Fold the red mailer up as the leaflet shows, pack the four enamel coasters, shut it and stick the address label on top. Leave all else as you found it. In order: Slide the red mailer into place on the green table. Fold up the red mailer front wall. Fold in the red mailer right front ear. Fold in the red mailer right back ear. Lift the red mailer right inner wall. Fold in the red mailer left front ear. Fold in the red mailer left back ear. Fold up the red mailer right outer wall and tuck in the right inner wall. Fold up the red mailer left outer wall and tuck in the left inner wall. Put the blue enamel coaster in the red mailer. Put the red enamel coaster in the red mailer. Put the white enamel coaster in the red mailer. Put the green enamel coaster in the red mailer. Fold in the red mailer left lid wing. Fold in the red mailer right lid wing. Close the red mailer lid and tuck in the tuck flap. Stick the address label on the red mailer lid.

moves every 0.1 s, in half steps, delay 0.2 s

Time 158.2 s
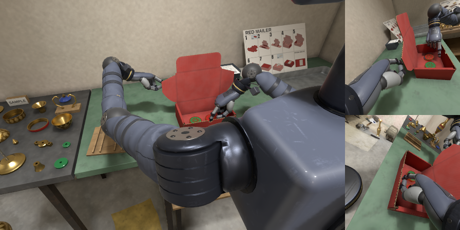C539 R552641416508599492400509500000t533578594i529610621m505541564r490538559l478538555e633621383 L476621439536591480425516436000t533422595i529390621m505460564r490462558l478463554e455595361

L492494465488502498500
Ri499499501 L498494454494494500500
Ri498498501 L506496451503486508500
L514498447513484511500
L523502451524488509500e461544412
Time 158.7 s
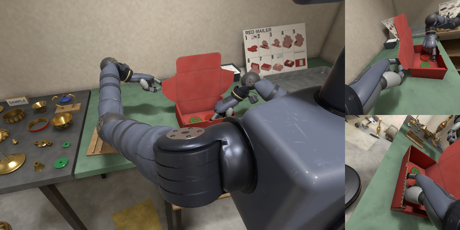C539 R552649417507600493400507500000t533578594i530611621m505541564r490538559l478538555e634623380 L475620433537590477426514434000t533422595i529390621m505460564r490462558l478463554e451599355

L532504461531494508500
Ri498498501 L539504472529498507500
L544502485524500505500i503500500
L546498498516502502500
L548498510511502500500i504497499
